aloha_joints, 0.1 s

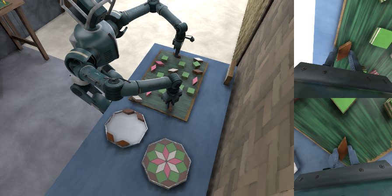R joints 105 29 -113 74 -73 79 -100, 559 -188 37, 0 0 -100, 64 77 0, 28. L joints 106 49 -110 91 -80 83 35, 503 281 37, -1 0 -100, -7 -100 0, 36. Torso joints 254. Base. Camera 614 -796 902, -19 57 -80, 95 31 0
[1.847, 0.863, -1.917, 1.583, -1.390, 1.442, 0.608, 0.32, 1.835, 0.512, -1.970, 1.290, -1.269, 1.387, -1.745, 0.26, 0.254, 0.000, 0.000, 0.000]

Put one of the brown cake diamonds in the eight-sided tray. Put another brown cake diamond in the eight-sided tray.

[1.847, 0.863, -1.917, 1.583, -1.390, 1.442, 0.608, 0.22, 1.835, 0.512, -1.970, 1.290, -1.269, 1.387, -1.745, 0.20, 0.254, 0.000, 0.000, -0.001]
